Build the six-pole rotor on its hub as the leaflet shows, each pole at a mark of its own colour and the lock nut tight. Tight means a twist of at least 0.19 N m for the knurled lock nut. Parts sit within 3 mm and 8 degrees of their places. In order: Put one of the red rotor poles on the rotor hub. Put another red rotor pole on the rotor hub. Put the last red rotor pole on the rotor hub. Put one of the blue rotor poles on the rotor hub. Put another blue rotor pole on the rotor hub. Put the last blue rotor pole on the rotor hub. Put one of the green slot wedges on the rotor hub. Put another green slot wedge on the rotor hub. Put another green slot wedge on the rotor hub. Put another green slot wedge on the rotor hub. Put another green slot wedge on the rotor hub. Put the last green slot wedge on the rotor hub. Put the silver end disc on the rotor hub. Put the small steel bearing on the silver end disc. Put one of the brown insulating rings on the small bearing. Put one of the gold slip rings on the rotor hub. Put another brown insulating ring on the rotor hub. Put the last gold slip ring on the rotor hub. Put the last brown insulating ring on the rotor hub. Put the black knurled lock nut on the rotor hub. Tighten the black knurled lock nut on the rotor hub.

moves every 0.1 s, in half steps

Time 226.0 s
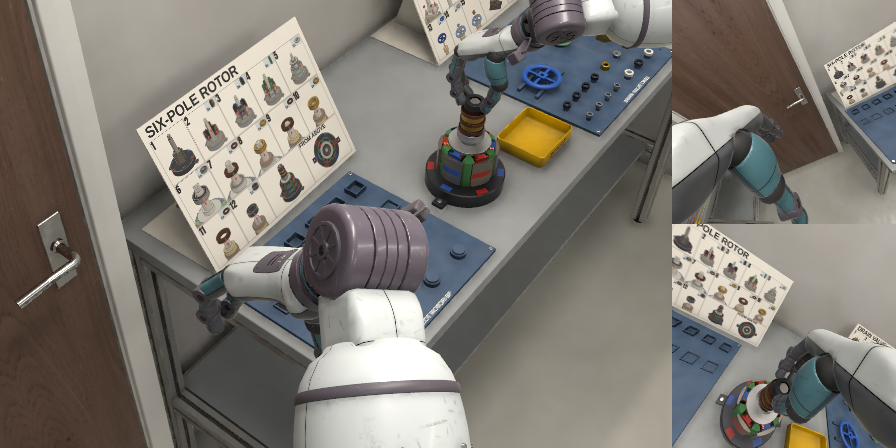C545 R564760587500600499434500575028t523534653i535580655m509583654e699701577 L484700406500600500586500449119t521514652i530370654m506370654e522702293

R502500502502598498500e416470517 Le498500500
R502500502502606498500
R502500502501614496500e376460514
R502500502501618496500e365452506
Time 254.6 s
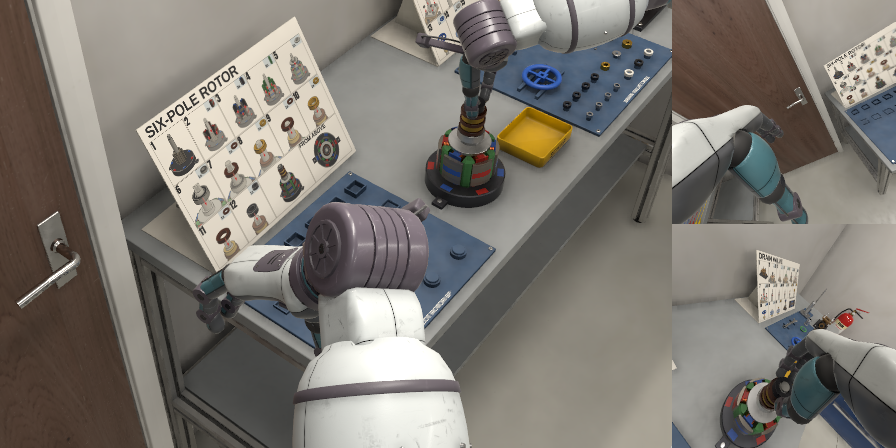C545 R563761587500600500535500594032t517532653i535584655m509587655e666688579 L484700406500600500586500449119t521514652i530370654m506370654e522703294

R504454499500500500500
R505426495500490500500t500494499i499503499m500505499
R510412487500478500500t502497500i499502500m500501500e535474494
R529404474500466500500t503495500i500506500m501504500
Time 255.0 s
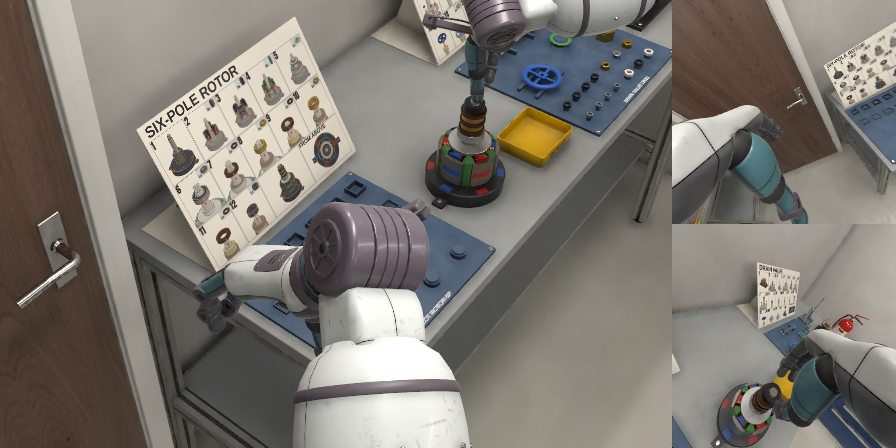C545 R565749586500600500529500596039t518528652i534586654m508590654e670685579 L484700406500600500586500449119t521514652i530370654m506370654e522703294

R549408461500458500500t503497501
R569424450500456500500t502494500i500507500m500506500
R573438447498460500500t501498500i500503500m500502500
R563458451498468500500t501496500i500505500m500504500e579520489
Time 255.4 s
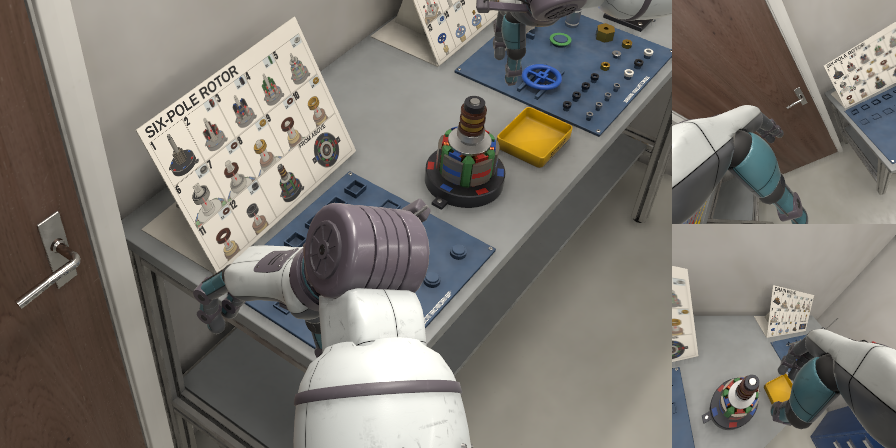C545 R576733577500600500501500600050t521524653i534592654m509595654e688687577 L484700406500600500586500449119t521514652i530370654m506370654e522703293

R545474463498478500500t501494500i500506500m500507500e557510489
R522488477t500490500i500509500m500510500e525506494
R508496491498496498500t500491500i500508500e509500497
Rm500503500e498498500
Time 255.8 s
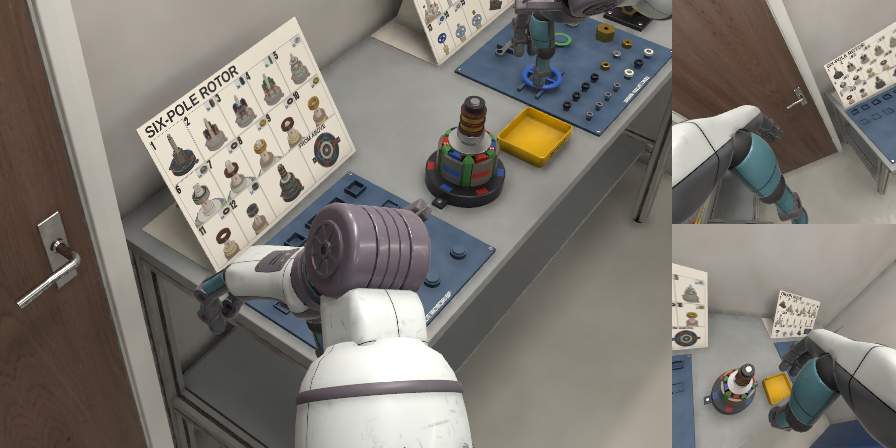C545 R583729572500600500490500600067t521515653i534601654m509604654e696688576 L484700406500600500586500449119t521514652i530370654m506370654e522703293

hold
R500500502m500499500
hold
hold
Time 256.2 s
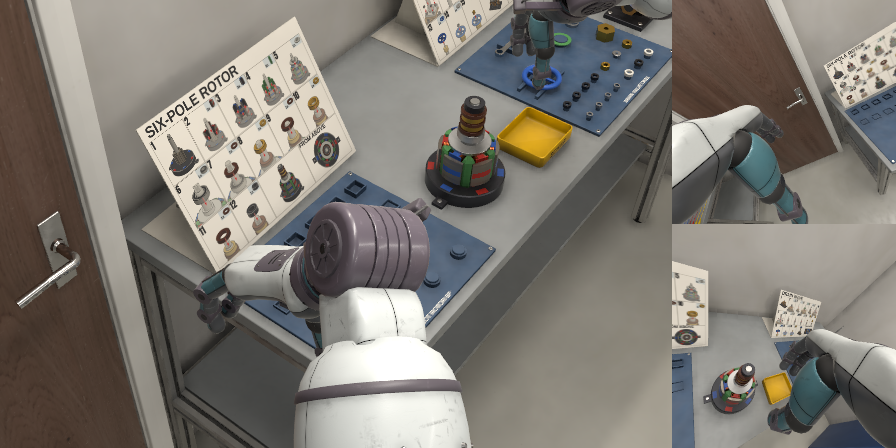C545 R583729572500600499490501600071t521512653i534603654m509604654e696688576 L484700406500600500586500449119t521514652i530370654m506370654e522703294

hold
hold
hold
hold
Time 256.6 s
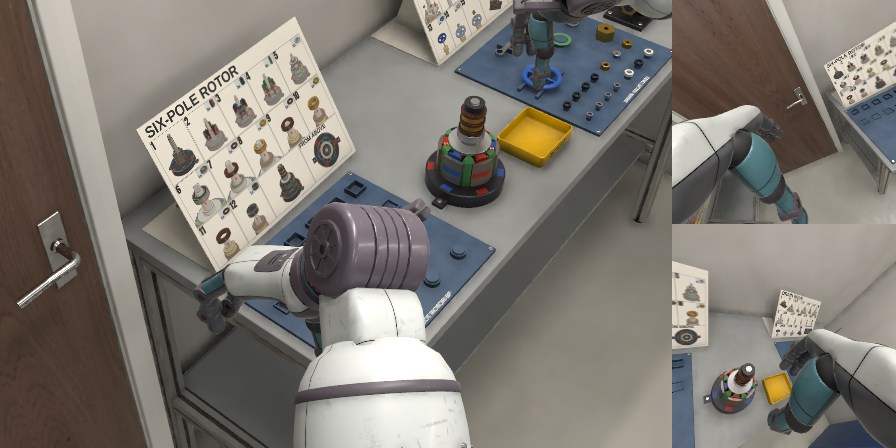C545 R582729572500600499490501600071t521512653i534603654m509603654e696688576 L484700406500600500586500449119t521514652i530370654m506370654e522703293

hold
hold
hold
hold
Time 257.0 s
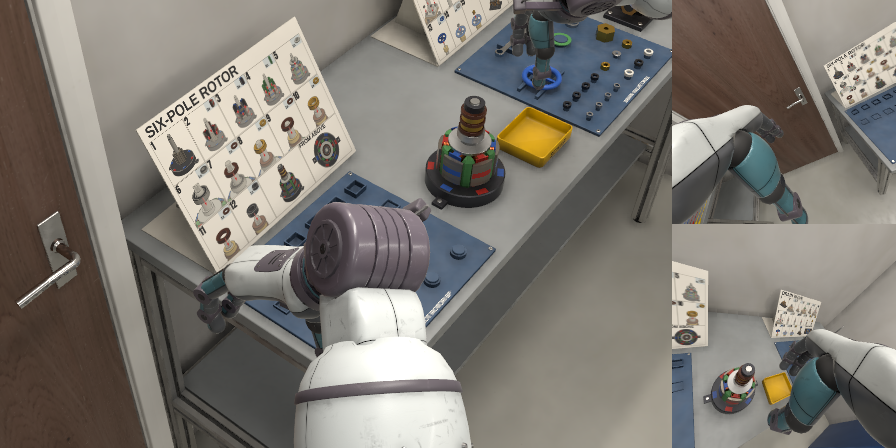C545 R583729572500600499490501600071t521512653i534603654m509603654e696688576 L484700406500600500586500449119t521514652i530370654m506370654e522703293

done
